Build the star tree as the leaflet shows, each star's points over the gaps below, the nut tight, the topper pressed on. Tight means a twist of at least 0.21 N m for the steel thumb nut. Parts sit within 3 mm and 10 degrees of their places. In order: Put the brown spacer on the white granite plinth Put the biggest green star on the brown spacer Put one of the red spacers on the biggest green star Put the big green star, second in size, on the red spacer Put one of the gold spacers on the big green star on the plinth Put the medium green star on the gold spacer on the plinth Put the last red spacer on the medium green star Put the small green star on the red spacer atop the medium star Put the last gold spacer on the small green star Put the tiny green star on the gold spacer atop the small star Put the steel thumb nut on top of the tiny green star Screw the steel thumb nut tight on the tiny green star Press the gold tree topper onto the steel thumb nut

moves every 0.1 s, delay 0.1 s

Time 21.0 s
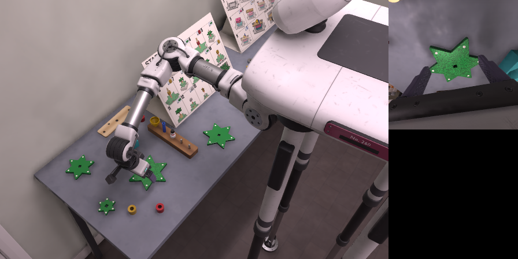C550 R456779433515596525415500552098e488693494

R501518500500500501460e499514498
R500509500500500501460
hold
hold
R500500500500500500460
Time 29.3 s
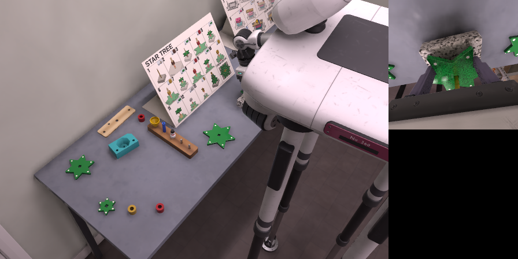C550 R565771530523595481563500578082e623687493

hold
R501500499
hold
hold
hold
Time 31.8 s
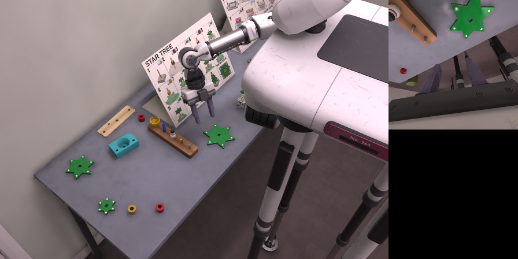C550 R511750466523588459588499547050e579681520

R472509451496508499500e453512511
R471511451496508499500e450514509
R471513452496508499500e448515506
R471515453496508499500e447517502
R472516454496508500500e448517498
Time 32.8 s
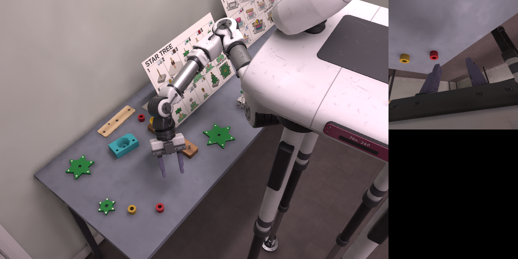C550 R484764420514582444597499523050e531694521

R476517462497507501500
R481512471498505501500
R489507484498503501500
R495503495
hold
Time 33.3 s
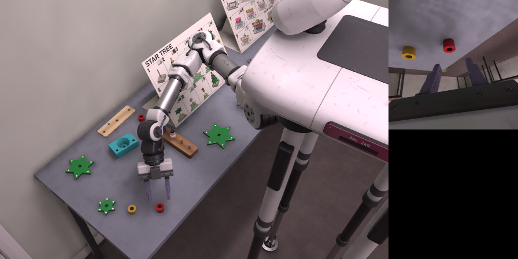C550 R473771402509579439599499514050e513701513

hold
R499513499
R499525498e496515496
R499529499e497518496
R500526501501500500460e498516496
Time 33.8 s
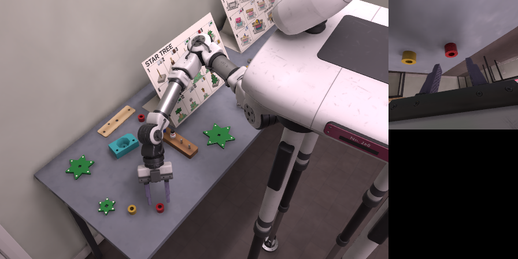C550 R473776402508578438599500513050e512704512

R500517501501500500460e499510498
R500508500500500500460e499503499
R500503500e500501500
R500501500500500500463
hold
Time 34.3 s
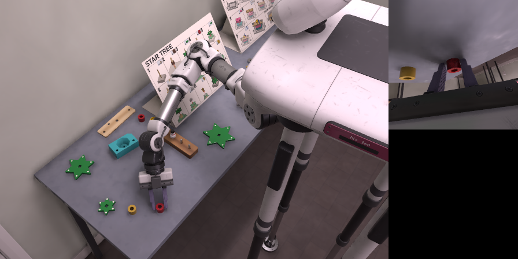C550 R473784402509579439599500513026e511709511

hold
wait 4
R500484501
R502468505500501500500
R508464520500502500500
R514471535500503500500
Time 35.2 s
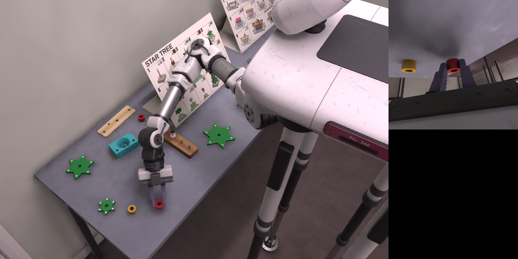C550 R473778403508579439599500513025e513705513

R517477545500503500500
R518482548500503500500e561487520
R519484549500504499500e565491516
R520485549500504499500
R520485550500503500500
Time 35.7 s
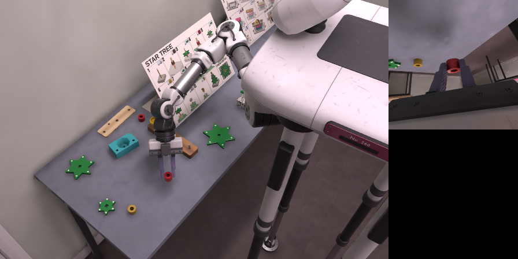C550 R481766425504579439600500506025e541696523

R520485550500503500500
R522484550500504500500
R523484549500504499500e561492492
R525484547500504499500
R526485546500504500500
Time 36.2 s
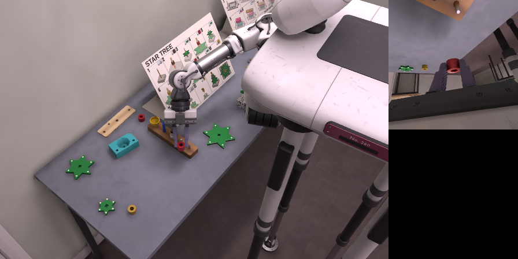C550 R493758451499579439600500499025e574690522

R528485545500504500500
R529484544499503500500
R531484543500503499500e541493479
R532485542500504499500
R534485540500504499500
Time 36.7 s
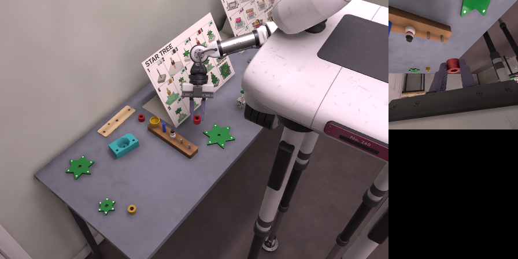C550 R508749474495579439600500492025e599686512

R536485539500504500500
R538485538500504500500
R539485537500504500500
R541484534500503499500e524495476
R542484533500503499500
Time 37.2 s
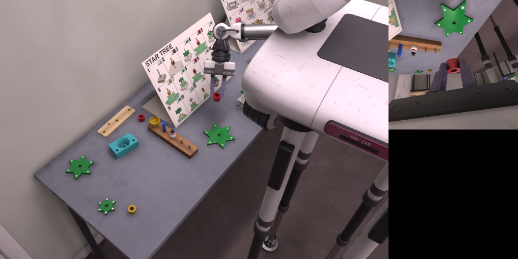C550 R527741494490579439599501485025e617681499

R543485531500504500500
R543485531500504500500
R545485530500504499500
R545485530500503499500
R545485530500503500500e506487487
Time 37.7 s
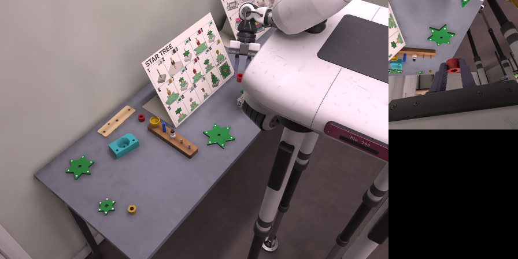C550 R552732511486579440597500477025e628678485

R543485529500504500500e501477489
R537487525e496470492
R528491520500502499500e495477496
R515495512
hold
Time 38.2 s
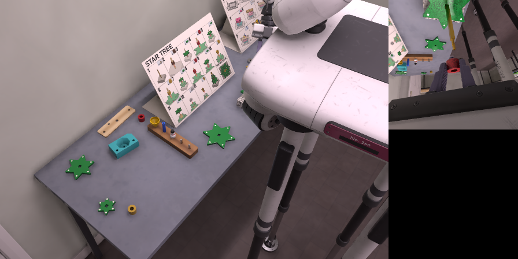C550 R570726523483579441596500472025e627668481

hold
hold
R500506500
R501511501
R501514501
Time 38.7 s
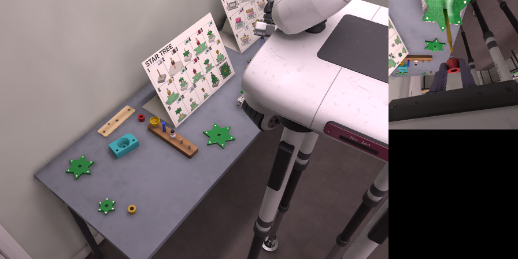C550 R571727524483579441596500472025e627669482

R500515501
R500516500
R500515500
R500513500
R500512500
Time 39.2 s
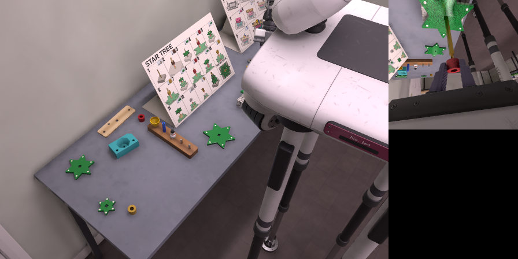C550 R571734525483579441596500472025e628672483

R500512500
R500513500
R500518500
R500525500
R500532500
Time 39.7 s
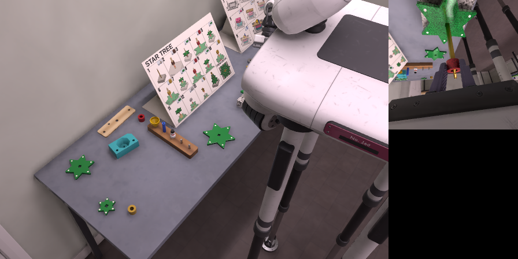C550 R571741525483579441596500472025e628676484

R500536501
R500538501
R500538500
R500533500
R500526500501501500520
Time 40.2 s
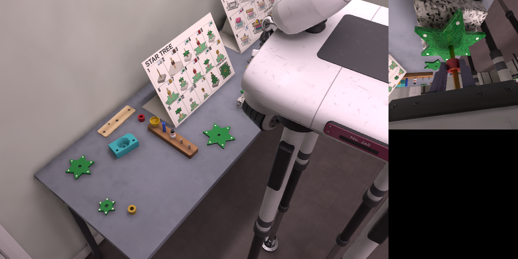C550 R571761525483578440596500472025e628687487

R500515500
R501506500
hold
R500500500
hold
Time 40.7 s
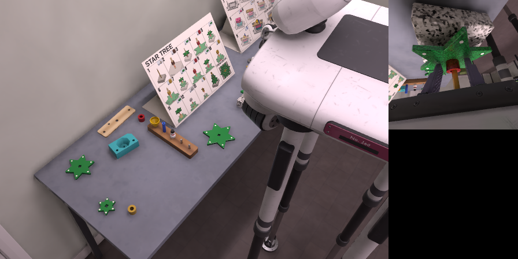C550 R572767525482579441596500471045e628689487

hold
R501487505
R503475512500499500540
R503473527501498500540
R499481537501496500540
R482490526503490499540
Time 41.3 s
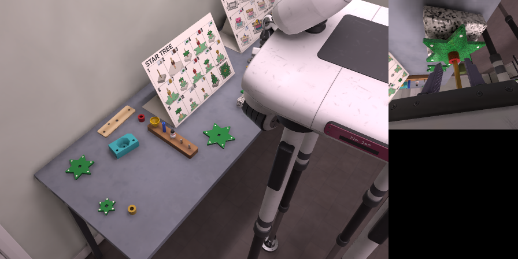C550 R573758532483579441596500473052e626686490

R464498507505485499529
R454502491506482499500
R454503485506482499500
R458503481507482500500
R461504478507483501500
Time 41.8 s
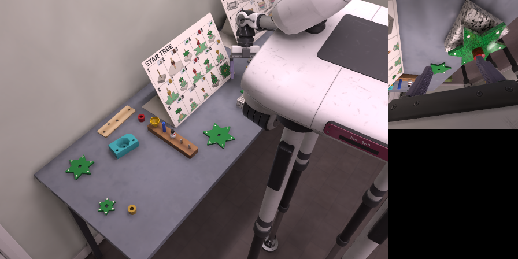C550 R551758532502585448600500504088e613683502

R464503473506483501500
R467503470506483501500e488499509
R470503468506482502500
R473503466506482502500
R476503462506483502500
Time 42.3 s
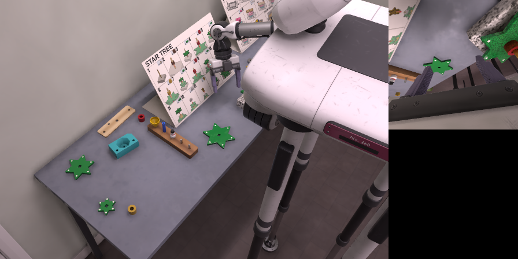C550 R535759516515591461594499535088e607681507

R479503459505483503500
R481503455505483504500
R483504454505483504500
R486511456504484503500
R489520461503486503500e485513511
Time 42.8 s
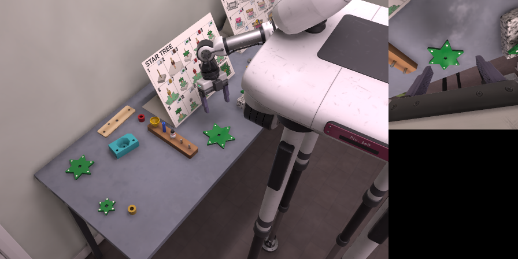C550 R525762494520595475579499562088e600680511

R493527475502491502500
R497528489
R499519498
R500507500500500501500
R500500500
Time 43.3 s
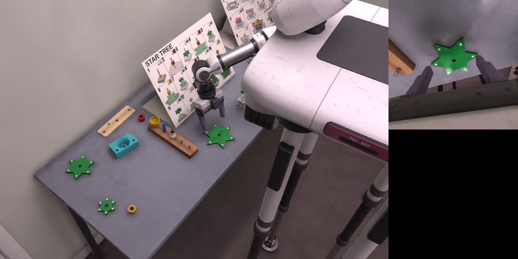C550 R523773487521595479573499568088e595686514

hold
R500502500
R500513500
R499524499
R500528499
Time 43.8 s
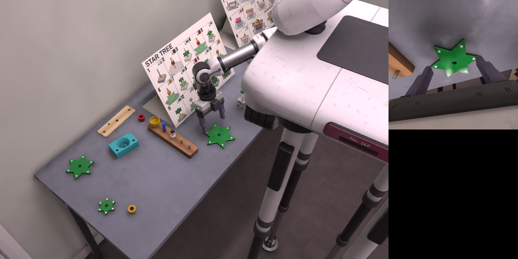C550 R523776487520596479573500568088e595687514

R500525499500500500460
R500517500500500500460
R500508500500500500460
hold
hold
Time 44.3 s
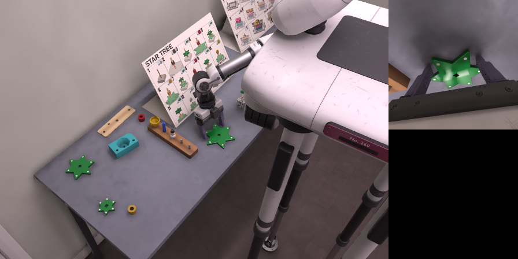C550 R523785487520596479573500568077e593694516

R500500500500500500460
R500500500500500500460
R500500500500500500490
R500500500500500500490
R500500500500500500490
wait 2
R500483500
R500464501e507482495
R502449502
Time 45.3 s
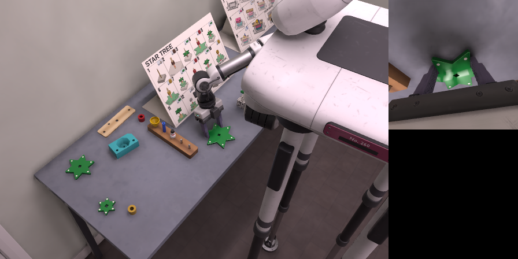C550 R523783487520596479573500568066e593692516

R505445504500501500500
R510444509500503499500
R515446514499505499500
R520450519499506500500
R525455524499507500500e533479471
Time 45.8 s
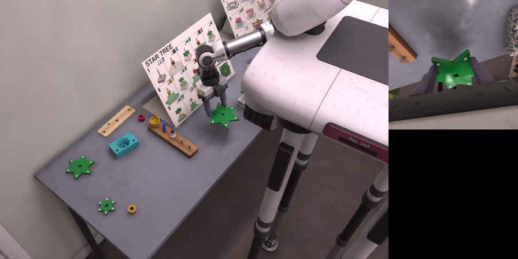C550 R526756490519596478576499565066e603676508

R529459528500508499500e531484471
R531462530500509499500
R534466532500509500500
R536470535500509500500
R537475537500508499500
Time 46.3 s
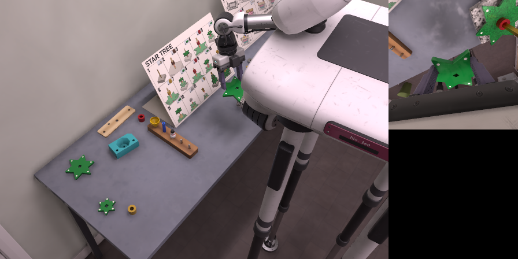C550 R541734504516596476584500554066e618667492

R538481538499508499500
R539488540500509500500
R540495539500509500500
R535500534500507499500
R527503527500505499500
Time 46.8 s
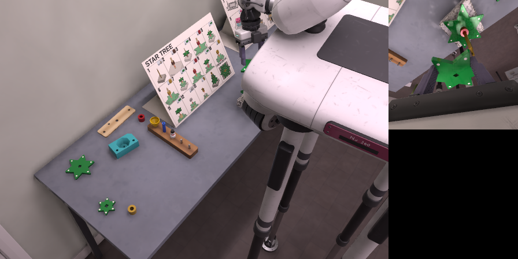C550 R564726526511596472592501538066e626667483

R515502516
R506501506
hold
hold
R499505500
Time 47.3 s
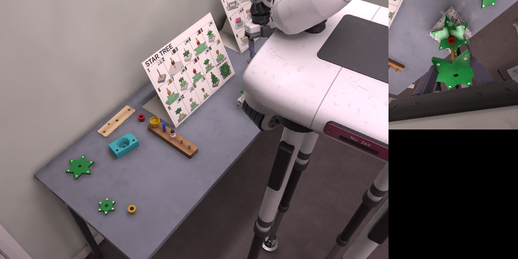C550 R569726531511595472593500536066e626667483

R499511499
R499514499
R499514500
R500514500
R500514500
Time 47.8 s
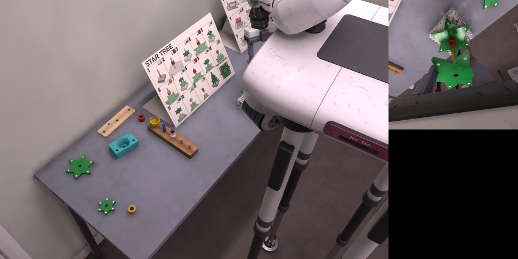C550 R569731531511595472593500536066e626670483

R500511500
R500509500
R500507500
R500506500
R500505500
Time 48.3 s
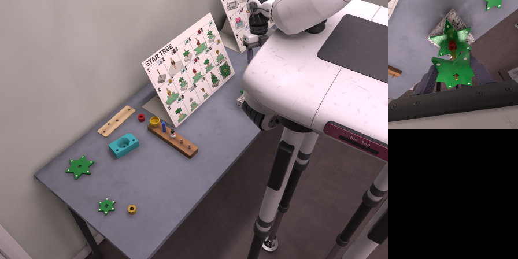C550 R569737531511595472593500536066e627672484

R500504500
R500505500
R500506500
R500507500
R500506500
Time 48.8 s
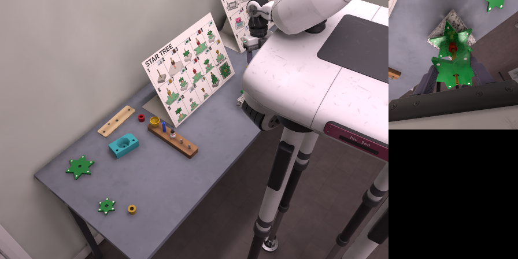C550 R569740531511595472593500536066e627674485

R500504500
hold
hold
hold
R500509500
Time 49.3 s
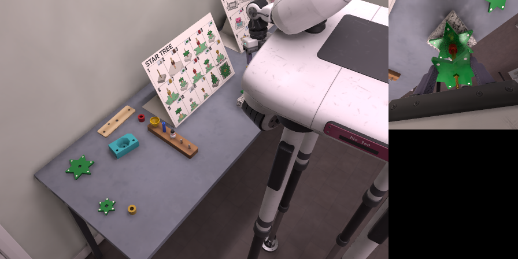C550 R569742531511596472593500536066e627675485

R500519500500501500500
R500525500
R500526500
R500526500
R500526500
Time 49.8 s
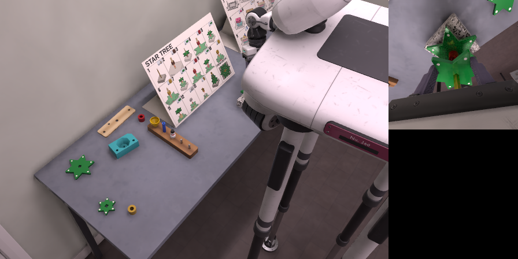C550 R569753531510595472594500535066e627679486

R500524500
R500522500500500500516
R500513500
hold
R500500500
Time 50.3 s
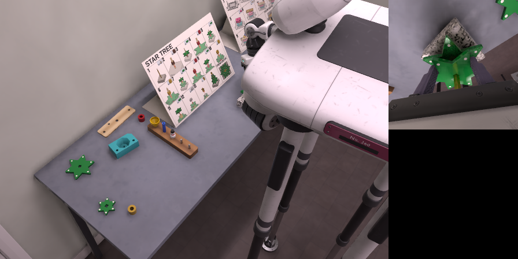C550 R569763531511595472594500535070e627685488

hold
hold
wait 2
R498486505
R494474511e495491505
R484471521
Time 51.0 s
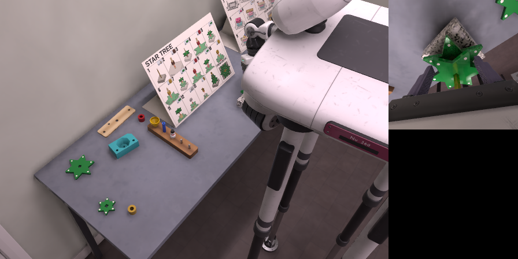C550 R569761532511595472594500535082e627684488

R474477524499501500468
R467483503498502499500
R464488476498503499500
R464491459497504499500
R465492456497504499500
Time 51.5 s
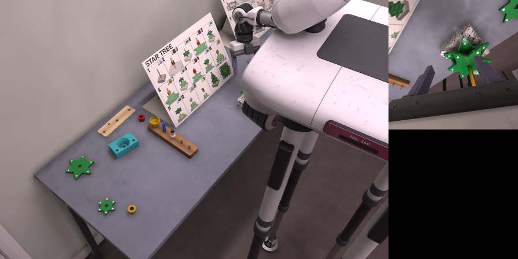C550 R555750535511595470595499533082e619680496

R465493456496504499500
R465493455496504500500
R466492454496504500500
R466492455497504500500e486499511
R466494455497504499500
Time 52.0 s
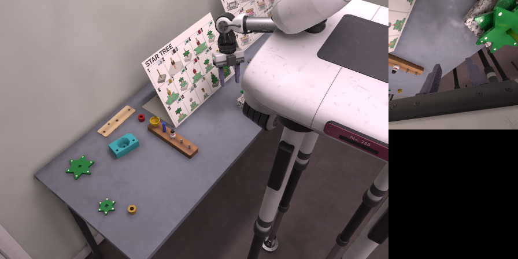C550 R537746512510593464597500526050e615676499

R465497455496504499500
R464498455496504500500
R464499455496504500500
R464501455496504500500
R464502455496504500500
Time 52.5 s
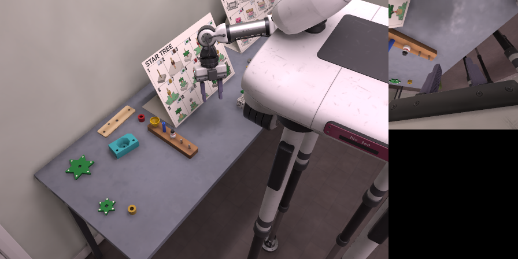C550 R519744489509591459598499519050e603675508

R464504456497504500500e462505520
R465505456497504500500e458506519
R465508456496504500500e455507518
R465510456496504500500e453509517
R466512456496504500500
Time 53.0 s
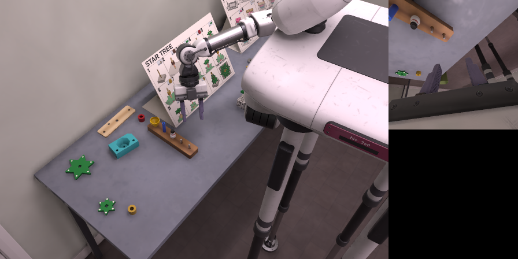C550 R499747463507588452599499512050e577678520

R466512456497504501500
R465514457497505501500
R465516458497505501500
R465517458496504500500
R466518458496504500500e443517496
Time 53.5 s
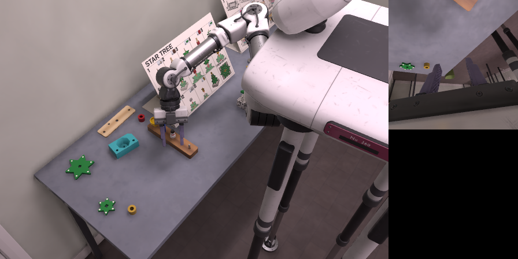C550 R483753443503585448600499505050e554681523

R466519458497504501500e444517492
R466519458497504501500e445516488
R466518458497504501500e447515485
R466519458497504501500
R466519458497504501500
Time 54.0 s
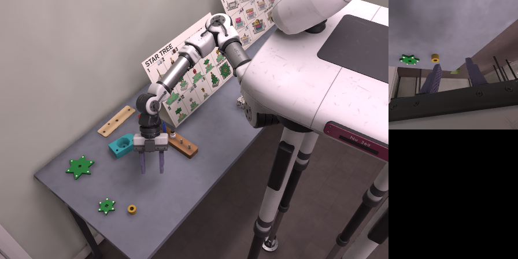C550 R466762421500582443600499499050e525689518

R467519459497504501500
R471517465497504501500
R477513473498503501500
R487507486499502501500
R495503495
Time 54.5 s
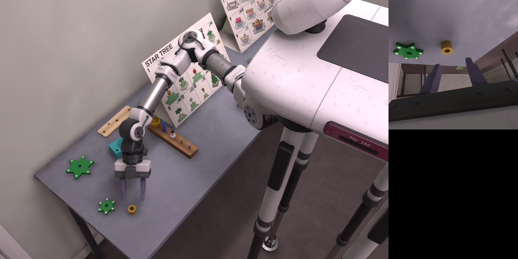C550 R451771402497579439600499493050e503696507

hold
hold
hold
hold
R499512500
R498524500e497516497
